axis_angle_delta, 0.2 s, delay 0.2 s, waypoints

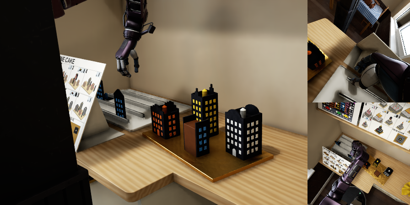R 148 -557 209, -4 -24 -97, 18 95 -24, 22, tips 13 22 104, 20 57 105, 5 57 105, -8 34 55, -18 33 50. Base. Camera -789 240 486, 69 -66 -31, -71 -70 -8

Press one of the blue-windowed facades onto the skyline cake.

position: 0.0 0.0 0.1; rotation: 0.60 -0.40 -0.69 0.4; gripper: 2.3; thumb: 0.0 0.0 0.0; index: 0.0 0.0 0.0; middle: 0.0 0.0 0.0; ring: 0.0 0.0 0.0; little: 0.0 0.0 0.0
base: 4.3 -1.3 4.9
